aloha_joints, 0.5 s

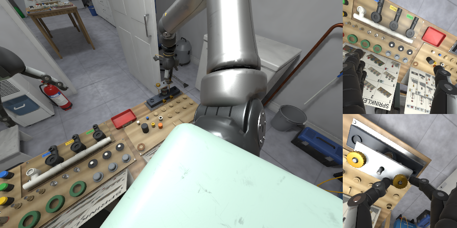R joints -32 134 -15 88 -34 38 -169, 464 -614 140, 0 1 -100, 26 -97 -1, 34, tips 0 -27 145, 23 102 129, 0 25 146, -23 101 131. L joints 133 -14 -121 57 -83 57 -118, 556 -67 363, 0 0 -100, 0 -100 0, 126, tips 0 76 145, 23 -74 147, 0 -74 147, -23 -74 147. Torso joints 729. Camera 96 -67 621, 33 -52 -79, -84 -54 0
[2.329, -0.240, -2.118, 0.989, -1.449, 1.001, -2.068, 1.00, 0.000, 0.076, 0.145, 0.023, -0.074, 0.147, 0.000, -0.074, 0.147, -0.023, -0.074, 0.147, -0.560, 2.344, -0.263, 1.539, -0.592, 0.661, -2.942, 0.27, 0.000, -0.027, 0.145, 0.023, 0.102, 0.129, 0.000, 0.025, 0.146, -0.023, 0.101, 0.131, 0.729]

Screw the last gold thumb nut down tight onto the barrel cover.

[2.329, -0.241, -2.118, 0.988, -1.449, 1.001, -2.068, 1.00, 0.000, 0.076, 0.145, 0.023, -0.074, 0.147, 0.000, -0.074, 0.147, -0.023, -0.074, 0.147, -0.562, 2.345, -0.261, 1.532, -0.595, 0.668, -2.936, 0.07, 0.000, -0.019, 0.144, 0.023, 0.102, 0.130, 0.000, 0.017, 0.145, -0.023, 0.103, 0.129, 0.729]
